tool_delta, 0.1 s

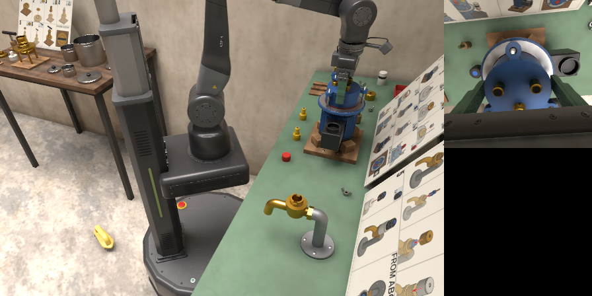R 328 503 893, 0 100 0, -43 0 -90, 101. Base. Camera 1459, -4 61 79, 100 6 0

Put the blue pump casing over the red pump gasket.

R500500500500500500506 B500500500
